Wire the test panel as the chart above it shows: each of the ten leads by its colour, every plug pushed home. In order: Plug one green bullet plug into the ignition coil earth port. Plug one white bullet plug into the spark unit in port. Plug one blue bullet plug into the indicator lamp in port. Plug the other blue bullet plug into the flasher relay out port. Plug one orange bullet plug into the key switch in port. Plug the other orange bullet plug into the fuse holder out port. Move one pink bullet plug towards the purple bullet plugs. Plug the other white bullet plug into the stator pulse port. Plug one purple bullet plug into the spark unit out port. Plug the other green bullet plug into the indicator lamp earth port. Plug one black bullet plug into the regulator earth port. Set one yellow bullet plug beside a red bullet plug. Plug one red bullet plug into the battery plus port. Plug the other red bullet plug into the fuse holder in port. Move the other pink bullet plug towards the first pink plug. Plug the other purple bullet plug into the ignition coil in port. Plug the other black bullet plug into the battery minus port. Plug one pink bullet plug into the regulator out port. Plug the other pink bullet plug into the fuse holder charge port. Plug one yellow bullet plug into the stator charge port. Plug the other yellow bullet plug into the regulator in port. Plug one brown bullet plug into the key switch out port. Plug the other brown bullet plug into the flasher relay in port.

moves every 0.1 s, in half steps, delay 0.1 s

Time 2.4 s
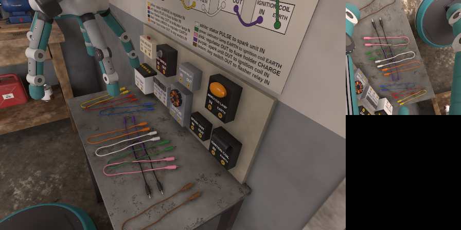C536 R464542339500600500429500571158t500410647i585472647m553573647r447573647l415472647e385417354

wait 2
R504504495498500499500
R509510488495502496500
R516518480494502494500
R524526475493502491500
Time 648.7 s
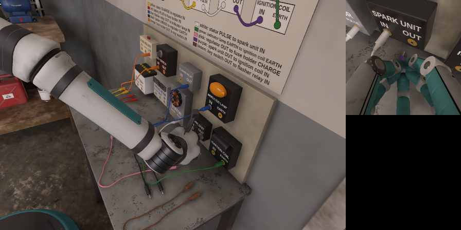C536 R520623380534558574523571433009t500488646i513496647m507510647r492510647l488496647e417527342

R492506505480488484500t500496500i504499500r498503500
R492508510482490485500l498499500
R493508512482492485500
R493506512482490485500
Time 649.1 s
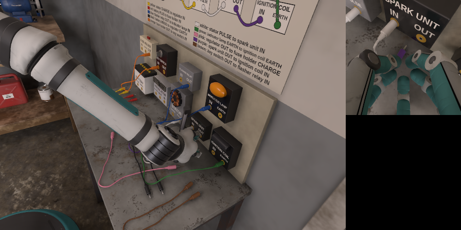C536 R519625380534565568536558427020t500482646i517495646m511515647r490515647l483495647e415525344

R491508512482490485500
R494510511482490485500
R495510513482492485500
R498508518484494486500
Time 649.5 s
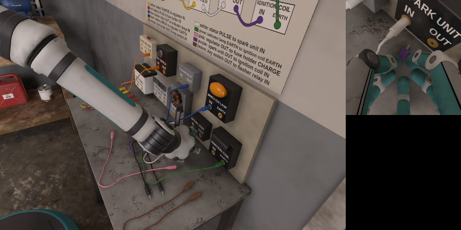C536 R518628383537570561547542423021t500482646i518495646m511515647r490515647l482494647e413523347

R500504519488494487500
R500504517490494488500
R500502513493496491500
R499500508496498494500
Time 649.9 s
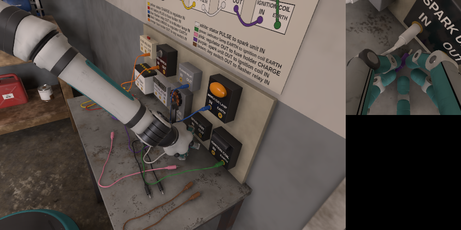C536 R518630387542572556555529422021t500482646i518495646m511515647r490515647l482494647e412521350

R499500504
R499500502
hold
hold
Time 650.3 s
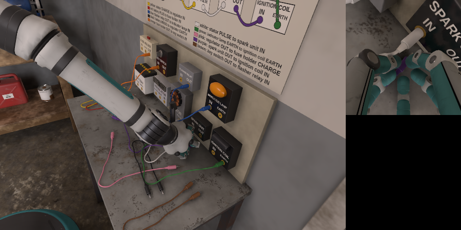C536 R519630388543572555556526422021t500482646i518495646m511515647r490515647l482494647e412521351

Rt500500501
hold
hold
Rt500499500
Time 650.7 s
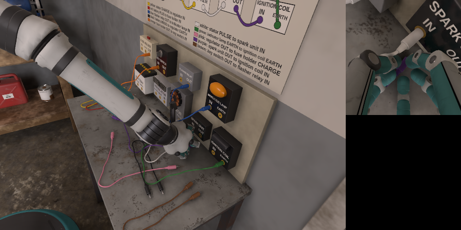C536 R519630388543572555556526422021t500482647i518495646m511515647r490515647l482494647e412522351

hold
Rr499501500
R499502502499504497500t500499500
R501504504497506497500
R502506505495506496500t500499500
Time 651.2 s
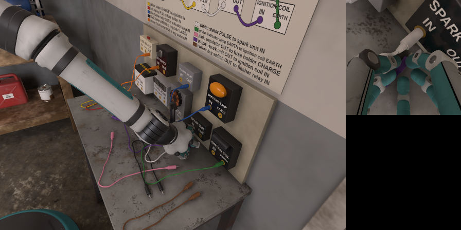C536 R519631388544572554555525420022t500481647i518495646m511515647r489515647l482494647e412521351

R502508505
R501508503499502497500
R500506500
R498504499
